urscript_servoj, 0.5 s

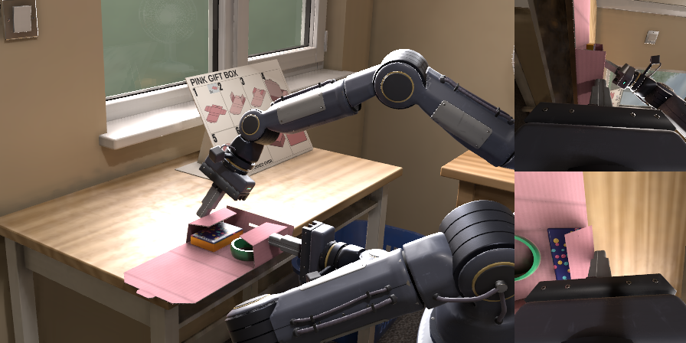R joints -29 71 -30 53 32 39 -96, 708 41 54, 40 33 -85, 90 0 43, 0. L joints 36 106 51 119 -33 -96 3, 516 41 44, 100 0 0, 0 0 100, 0. Torso joints 427. Base. Camera -176 1061 609, 56 -76 -32, -80 -60 3
servoj([-0.5066, 1.2338, -0.5162, 0.9286, 0.5528, 0.6775, -1.6761]) # right
rq_move(255) # right
servoj([0.6343, 1.8505, 0.8864, 2.0778, -0.5827, -1.6713, 0.0595]) # left
rq_move(255) # left
set_torso([0.427])
set_base([0.000, 0.000, 0.0000])

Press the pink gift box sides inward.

servoj([-0.5288, 1.1932, -0.4975, 1.0374, 0.5555, 0.6151, -1.7006]) # right
rq_move(248) # right
servoj([0.6249, 1.8306, 0.9059, 2.0396, -0.5545, -1.6313, 0.0790]) # left
set_torso([0.426])
